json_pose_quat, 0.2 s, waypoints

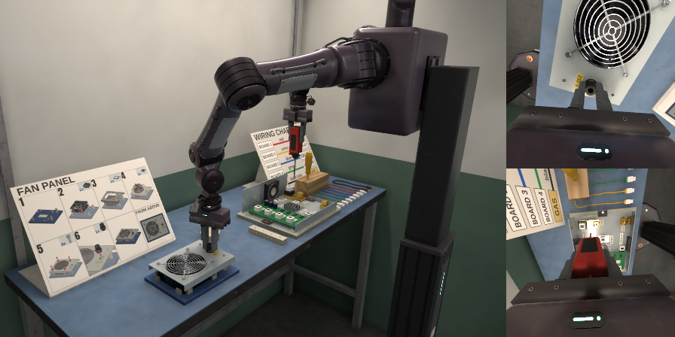R 477 -178 287, 0 0 -100, -100 1 0, 42. L 382 408 72, 0 0 -100, 97 24 0, 18. Base. Camera -345 1128 622, 60 -75 -29, -78 -63 3
{"right": {"position": [0.477, -0.178, 0.287], "rotation": [0.002, 0.704, -0.710, -0.001], "gripper": 0.042}, "left": {"position": [0.382, 0.408, 0.072], "rotation": [0.000, 0.618, 0.786, -0.002], "gripper": 0.018}, "base": [0.000, 0.000, 0.000]}

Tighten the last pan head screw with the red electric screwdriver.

{"right": {"position": [0.477, -0.178, 0.288], "gripper": 0.032}, "left": {"position": [0.383, 0.408, 0.072], "rotation": [-0.002, 0.618, 0.786, 0.001], "gripper": 0.035}}
